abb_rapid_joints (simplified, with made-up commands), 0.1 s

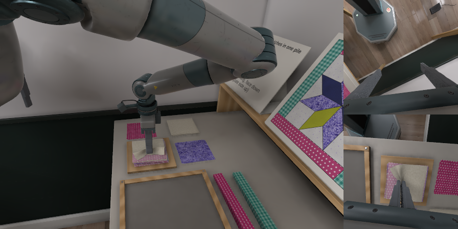R joints 60 49 -104 115 -126 67 -29, 433 -256 44, 0 0 -100, 96 26 0, 3. L joints 26 43 -34 128 56 -115 55, 443 276 193, 0 0 -100, 0 100 0, 128. Torso joints 856. Base. Camera -222 -438 598, 85 13 -51, 15 -99 1
T_ROB_R: MoveAbsJ [59.9,49.2,-104.1,115.0,-126.3,67.2,-29.3], v10, fine, tool0;
T_ROB_R: g_MoveTo 3.5;
T_ROB_L: MoveAbsJ [25.7,42.6,-33.9,127.9,55.6,-115.0,54.7], v10, fine, tool0;
T_ROB_L: g_MoveTo 128.0;
Set_torso [855.7];
Set_base [0.0,0.0,0.0];

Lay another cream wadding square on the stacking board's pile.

T_ROB_R: MoveAbsJ [59.8,49.2,-104.1,114.9,-126.4,67.1,-29.2], v10, fine, tool0;
T_ROB_R: g_MoveTo 0.0;
